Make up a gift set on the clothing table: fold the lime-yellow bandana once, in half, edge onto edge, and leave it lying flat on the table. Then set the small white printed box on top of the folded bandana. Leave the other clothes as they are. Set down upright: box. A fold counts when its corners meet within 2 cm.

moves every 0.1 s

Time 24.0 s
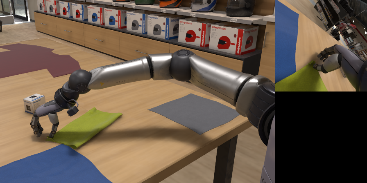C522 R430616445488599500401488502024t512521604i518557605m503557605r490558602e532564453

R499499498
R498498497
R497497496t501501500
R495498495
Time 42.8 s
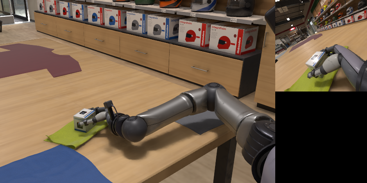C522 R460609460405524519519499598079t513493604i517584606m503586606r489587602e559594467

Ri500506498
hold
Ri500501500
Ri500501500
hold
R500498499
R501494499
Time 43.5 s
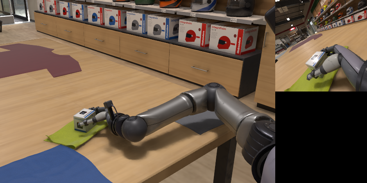C522 R460609461405525519519499598081t513491604i517587605m503587606r489588602e559594467

R501489499
R502481499
R503472499
R505462498
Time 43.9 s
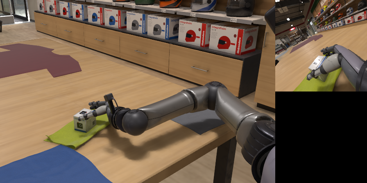C522 R460603461405524519519499598081t513491604i517586605m503587606r489588602e560593467

R508453497
R511450496
R514451496
R515458496
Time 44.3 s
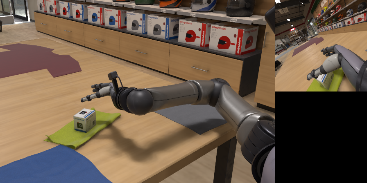C522 R464587460405525519519499598081t513491604i517586605m503587606r489588602e562591468

R513466497
R510476497
R505486498
hold
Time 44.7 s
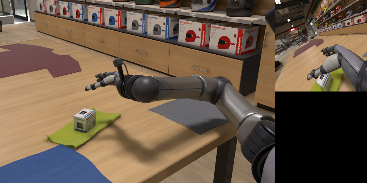C522 R467579459405525519519499598081t513491604i517586605m503587606r489588602e563589468

hold
hold
hold
hold
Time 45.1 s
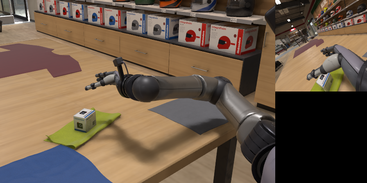C522 R467579459405525519519499598081t513491604i517586605m503587606r489588602e563589468

hold
R500500499
hold
hold
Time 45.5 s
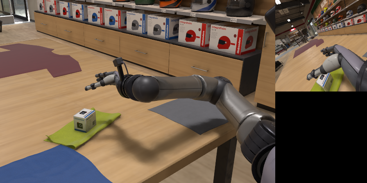C522 R467579459405524519519499598081t513491604i517586605m503587606r489588602e563589468

done
